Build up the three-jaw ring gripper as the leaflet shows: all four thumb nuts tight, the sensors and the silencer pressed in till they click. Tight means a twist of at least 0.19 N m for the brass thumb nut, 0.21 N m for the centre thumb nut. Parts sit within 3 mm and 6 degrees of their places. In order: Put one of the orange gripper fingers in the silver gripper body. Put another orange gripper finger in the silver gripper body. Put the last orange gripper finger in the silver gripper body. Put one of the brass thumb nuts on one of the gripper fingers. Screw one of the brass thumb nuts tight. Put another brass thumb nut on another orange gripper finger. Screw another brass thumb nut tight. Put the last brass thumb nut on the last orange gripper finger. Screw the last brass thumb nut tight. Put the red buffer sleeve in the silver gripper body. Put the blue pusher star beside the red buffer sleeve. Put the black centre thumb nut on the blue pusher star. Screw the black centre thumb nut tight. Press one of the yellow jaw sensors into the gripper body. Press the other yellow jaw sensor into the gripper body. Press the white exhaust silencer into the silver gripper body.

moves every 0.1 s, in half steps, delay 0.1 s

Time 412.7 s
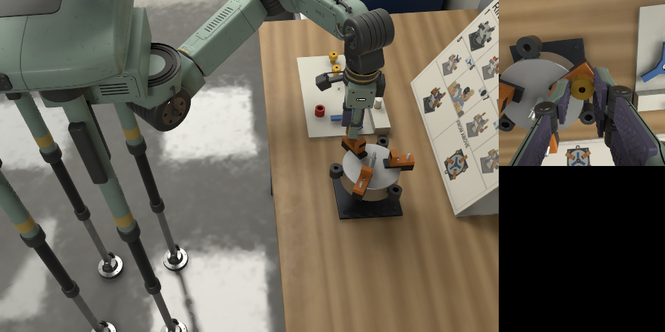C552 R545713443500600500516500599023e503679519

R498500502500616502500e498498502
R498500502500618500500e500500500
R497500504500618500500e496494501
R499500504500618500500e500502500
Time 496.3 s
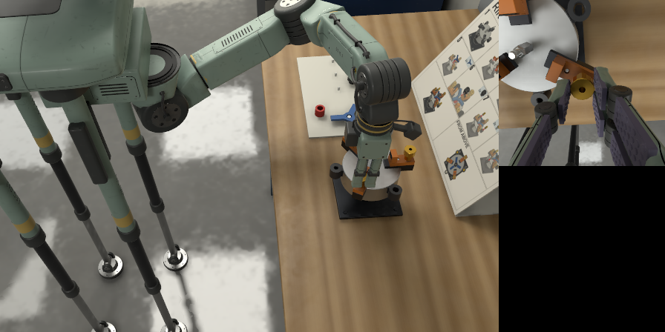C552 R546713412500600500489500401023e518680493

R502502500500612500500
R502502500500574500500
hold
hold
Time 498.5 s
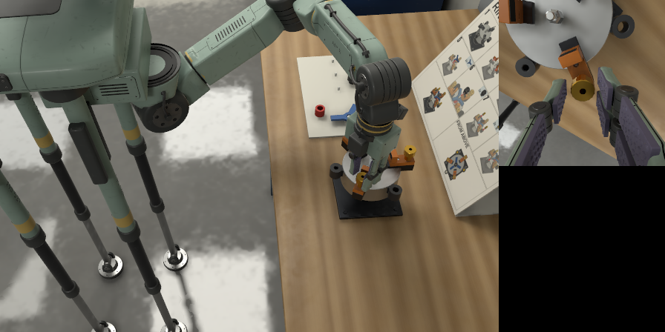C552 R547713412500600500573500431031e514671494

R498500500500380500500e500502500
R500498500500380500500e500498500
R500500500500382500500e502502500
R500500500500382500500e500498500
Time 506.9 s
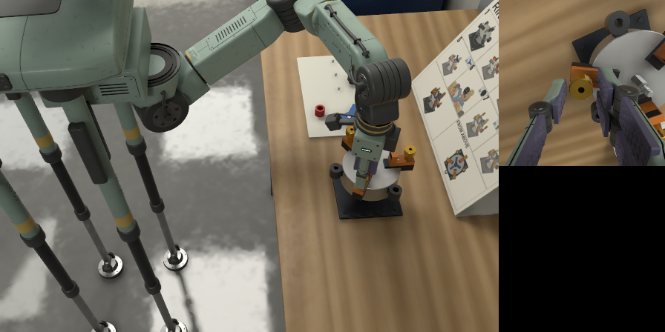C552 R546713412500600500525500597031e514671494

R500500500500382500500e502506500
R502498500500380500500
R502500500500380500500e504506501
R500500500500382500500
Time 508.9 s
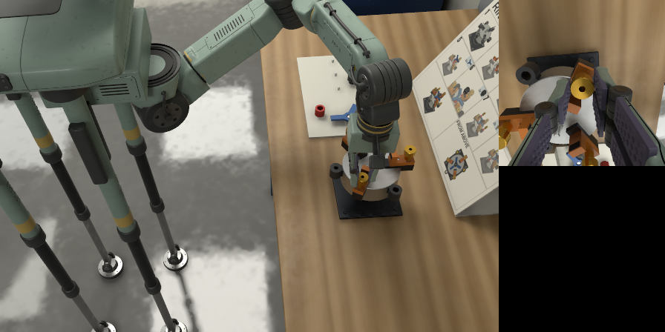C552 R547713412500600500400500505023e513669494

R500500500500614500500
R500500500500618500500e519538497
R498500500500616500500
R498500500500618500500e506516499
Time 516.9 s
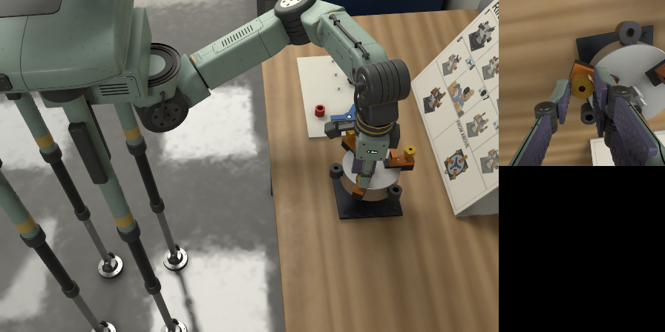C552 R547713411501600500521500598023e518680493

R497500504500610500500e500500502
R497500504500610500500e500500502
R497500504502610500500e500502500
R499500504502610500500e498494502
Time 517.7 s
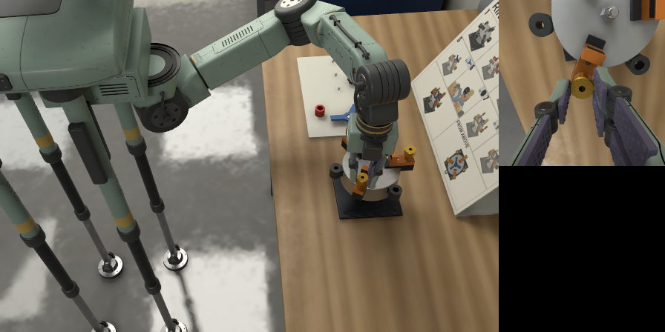C552 R546713411500600500598500481023e518680493

R501500504500610500500e500498502
R501500504500610500500e500500502
R501500504500608498500e495492503
R501500504502608498500e498498502
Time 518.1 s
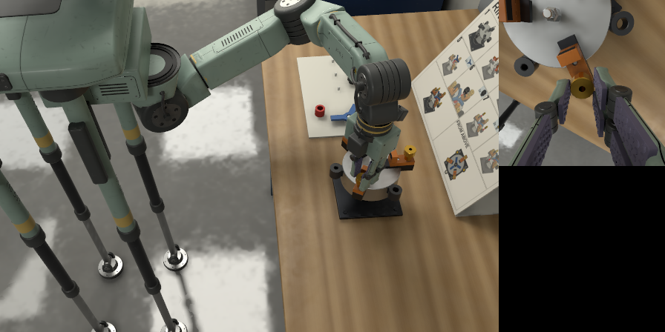C552 R546713411500600499556500417023e518680493

R502500502502608498500e502506498
R502502502502612500500e500498500
R500502502500614500500e502504500
R502502502500612500500e504512499
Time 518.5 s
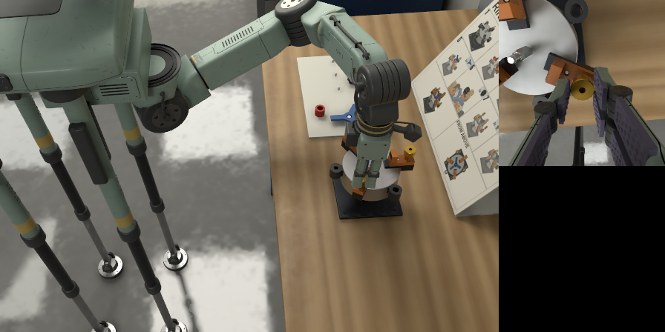C552 R547713412500600500484500401024e518680493

R502502502500590500500e502506498
R502502502502548500500
hold
hold
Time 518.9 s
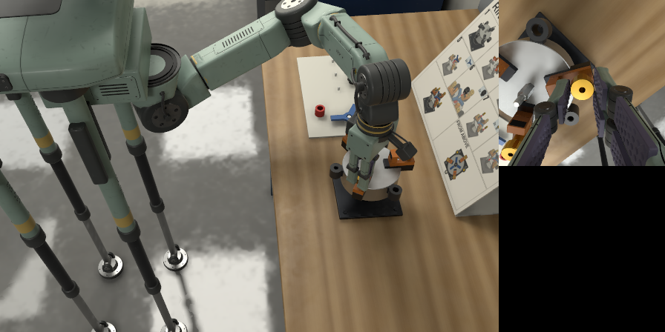C552 R546713412500600500432500427024e519681493

R502500502500502500510
R502500502500500500508
hold
hold
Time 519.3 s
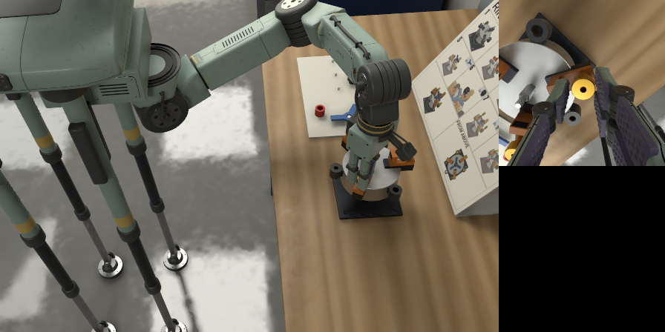C552 R547713412500600500431500428029e519681493

R498498500
R500484500
R499468506
R495452526500498500500
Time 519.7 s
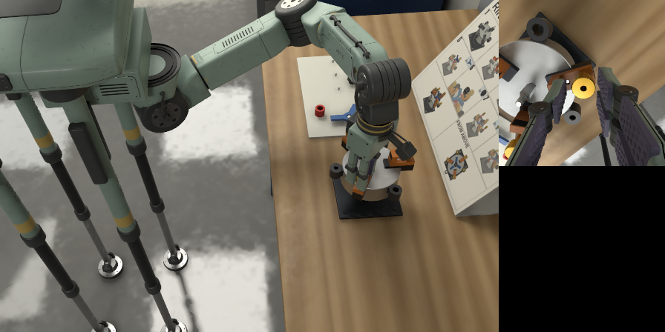C552 R547712412500600500431500427031e519680493

R490452553500494500506e475474538
R488470583500486500500e465486567
R485492603500482500500e457500586
R483504613500478500500e450510594
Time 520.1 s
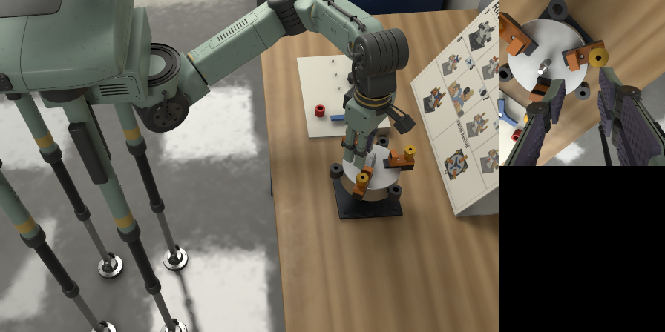C552 R545704422500600500435500424037e514676500

R482508615500478500500e431490595
R482510615502478502500e424490591
R482514615502478502500e427504584
R484526609500478502500e435526577
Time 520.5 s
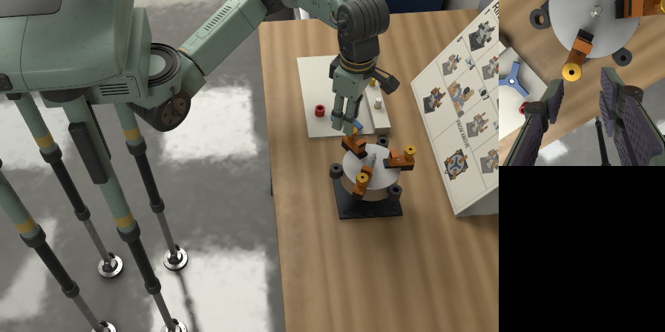C552 R541705445501600500447500415037e501676519

R484540607500476500500e421516575
R485552601502476500500e414508567
R484560595502478500500e420518558
R485568591500478502500e429536554
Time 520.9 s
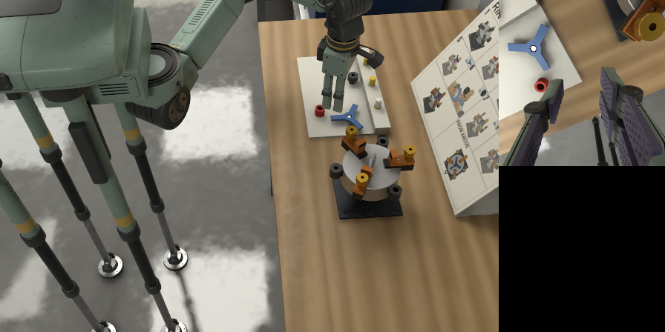C552 R537712466501600500461500408037e484680534

R485572589500478502500e434546549
R488572575502482500500e444548540
R490574561502484500500e453546532
R495562536e472534519
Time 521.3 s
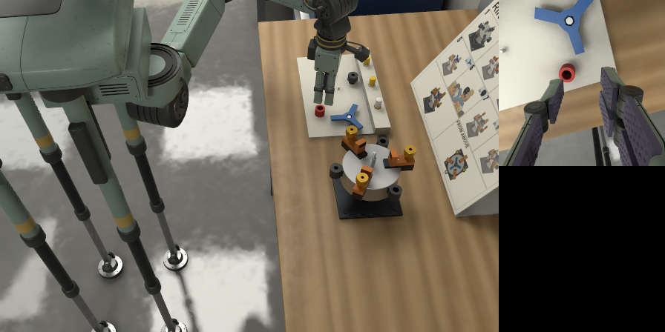C552 R534727484500600500475500403037e470688544

R499550518500496500500e486524510
R499528504
hold
hold
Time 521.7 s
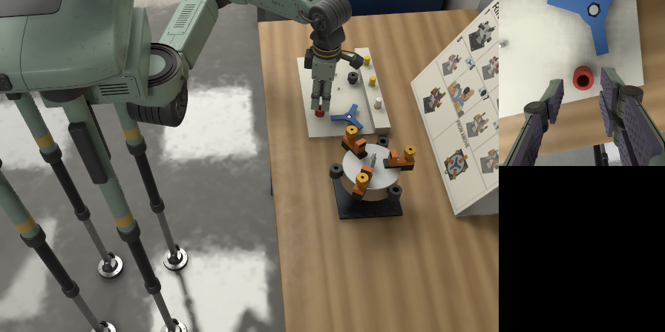C552 R533737489500600500480500402037e466694547

hold
R500514500
R500528500
R500534498
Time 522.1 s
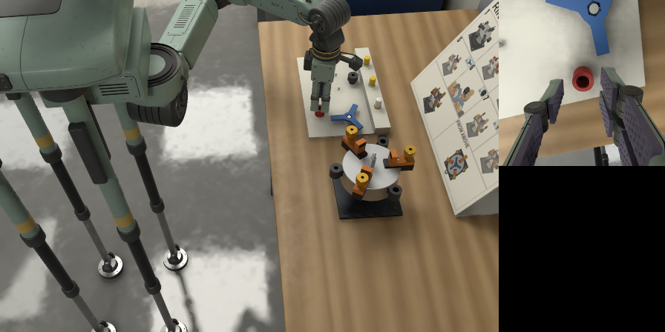C552 R533739489500600500480500402037e466695547

R500528498
R500518500
hold
hold
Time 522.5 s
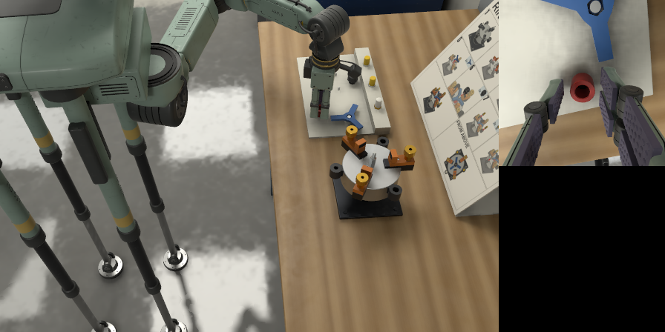C552 R533744489500600500480500402037e466698548

R498498500500500500476
hold
R500500500
hold
hold
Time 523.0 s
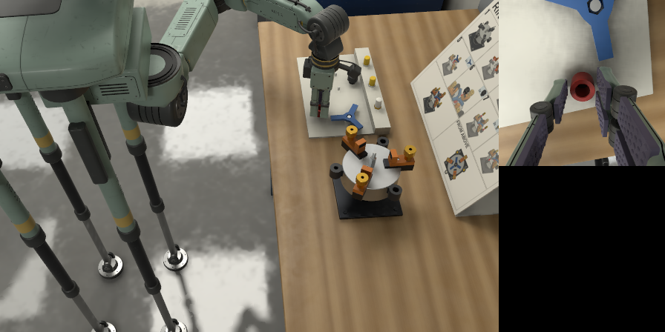C552 R533744489500600500480500402026e466698548

hold
hold
hold
hold
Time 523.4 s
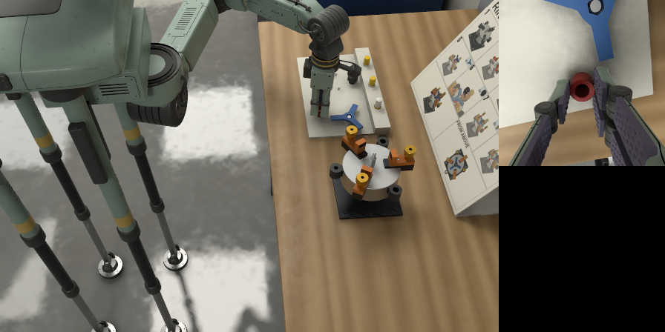C552 R533744489500600500480500402023e466698548

hold
R500482500
R500462500e499472496
R501434496500502500500
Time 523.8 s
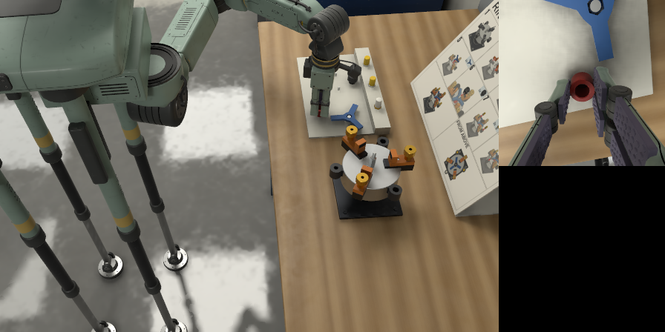C552 R533743489500600500480500402023e466698548

R504414491500504500500e505432483
R512406468500508500500e518414471
R519404444502510500500e538416460
R524416425500512500500e560438450
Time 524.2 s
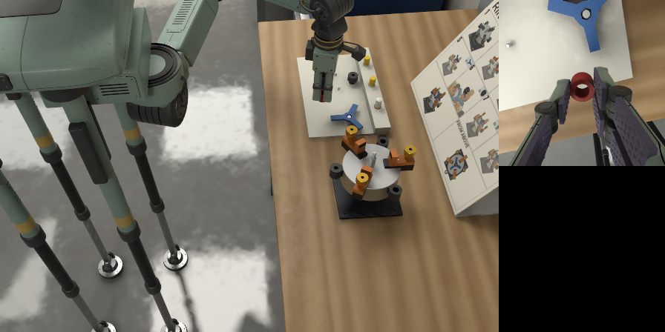C552 R534727486500600500477500403023e468685544

R530424416500512500500e575464449
R532430408500512500500e581468440
R532438404500512500500e578466433
R535452399500512500500e571464428
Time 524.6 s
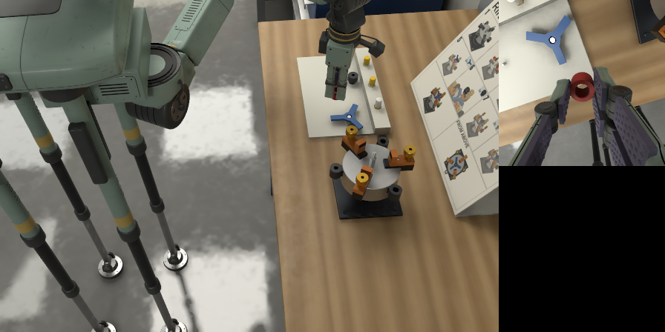C552 R540711470500600500469500405023e482675534

R536466397498512500500e569470424
R539480391498512500500e569478417
R537494389500512498500e565486417
R536504393500510498500e560494418
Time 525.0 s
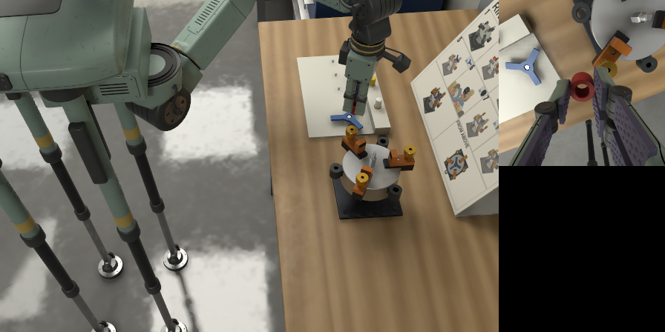C552 R548702449499600500461500408023e497668518

R533512402498508498500e553498424
R525524433498506498500e536508452
R515534466e520514479
R506526489
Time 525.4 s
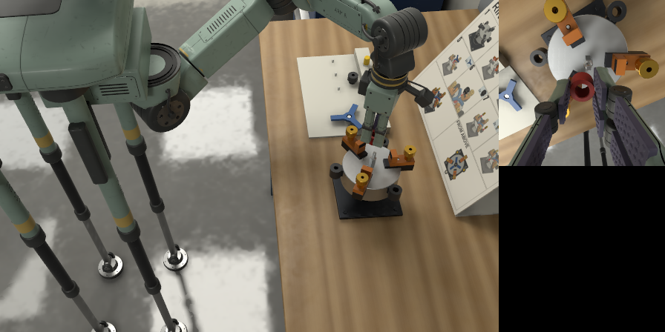C552 R554704430500600501455501411023e508668503

hold
hold
R500500500
R500502500
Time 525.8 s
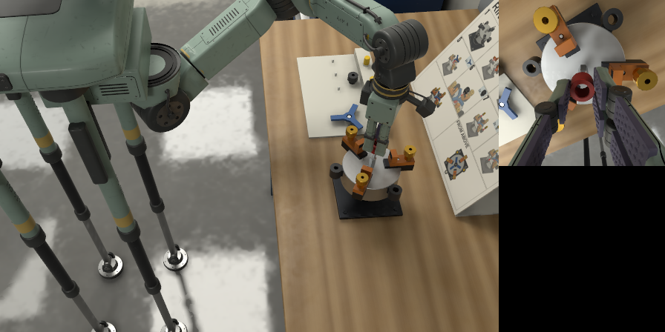C552 R555708428500600500455500411023e509669503

R500510500
R498518500500498500500
R498526500
R498528500
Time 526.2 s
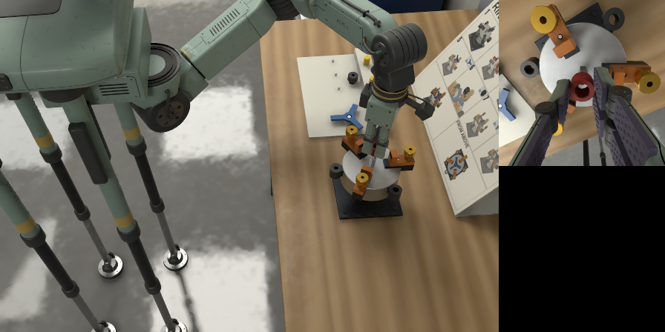C552 R555710428500600500455500411023e509670503

R500528500e501508504
R502528500e501506504
R500528500
R500526500
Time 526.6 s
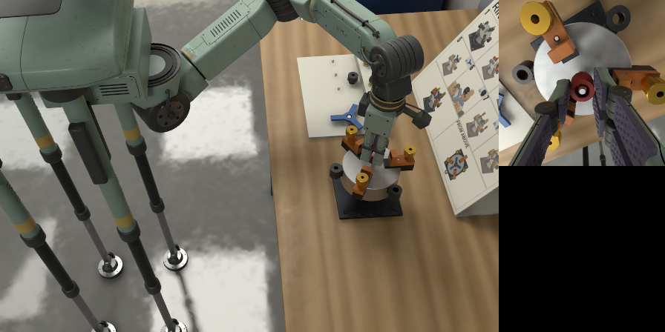C552 R555716428500600500455501411023e510672504

R500524500
R500520500
hold
hold
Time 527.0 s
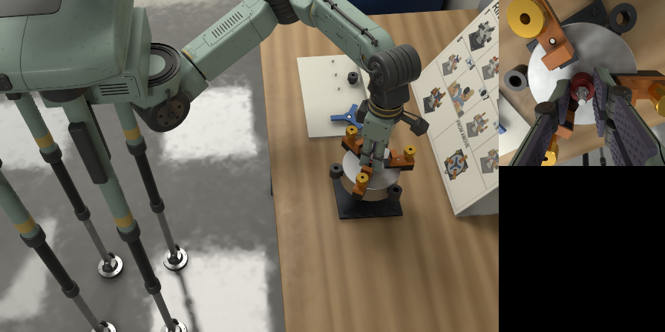C552 R555721428500600500455500411023e510675505

hold
R500502500500500500510
R500502500500500500508
hold
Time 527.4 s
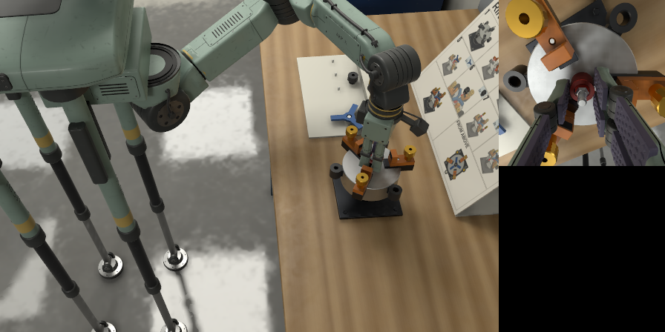C552 R555721428500600500455500411027e510675505

hold
R500490500
R500476500
R499454504e491476494
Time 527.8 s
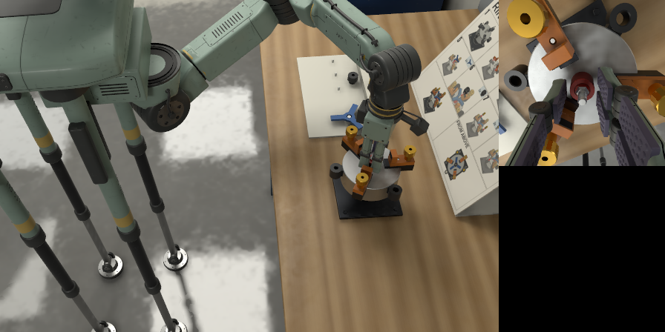C552 R555720428500600500455500411031e510675505

R498434510500496500500e485466493
R492432533500490500495e473466511
R485450568500482500500e459478543
R480476596500478500500e449490568
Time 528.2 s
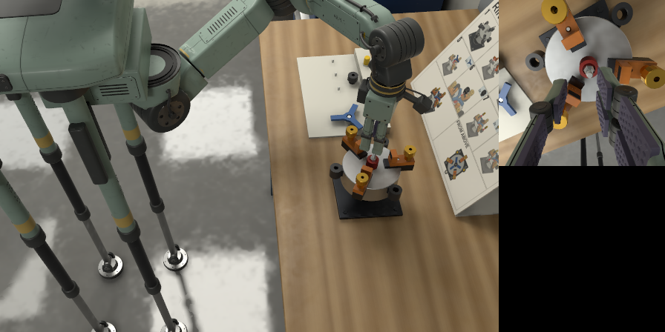C552 R554707433501600500460500409028e507669505

R478492606500476502500e441500576
R476506607500474502500e439508576
R476520605502474502500e438516572
R479536600502476500500e438522568
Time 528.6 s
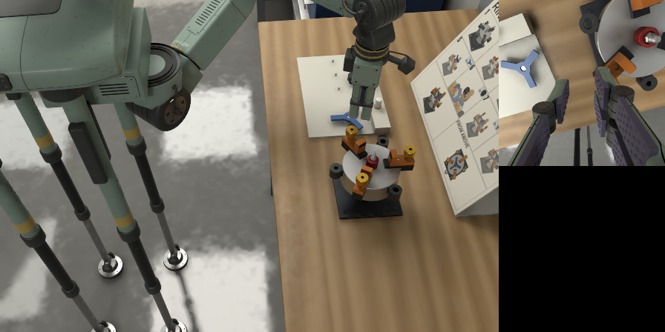C552 R549706454500600500476500403026e495669520

R481552592500476500500e441528562
R482566582500476502500e447534557
R484578576500476502500e450538552
R485584566502476500500e455538544
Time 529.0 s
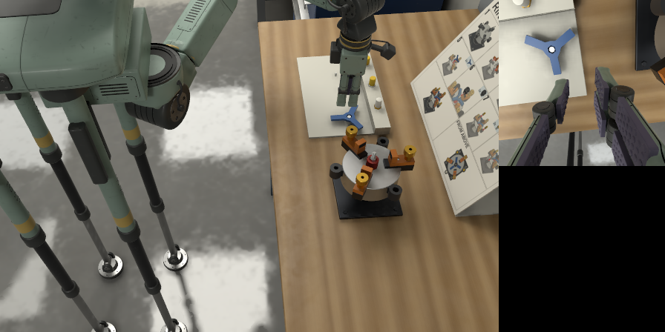C552 R544720474500600500495500400026e480677536

R488582551502480500500e465538534
R491576535500486500500e477534524
R497560518e489528514
R499538508
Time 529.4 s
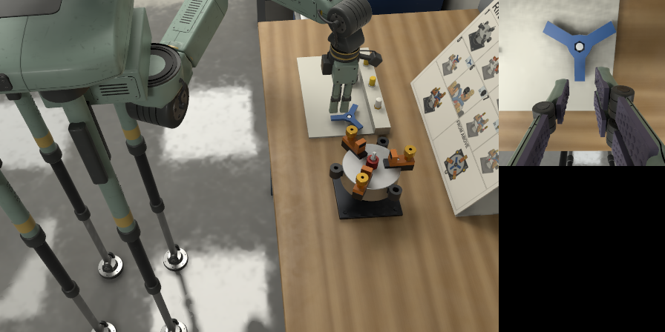C552 R542734482500600500506500400026e475682541

hold
hold
hold
hold
R500518498
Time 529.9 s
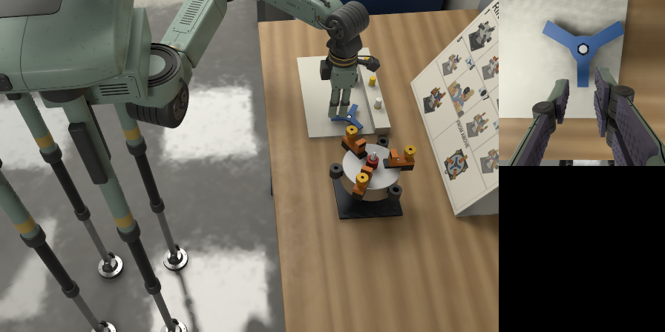C552 R542737482500600500506500400026e474685542

R500534498
R500540498
R500534500e502510502
R498522500
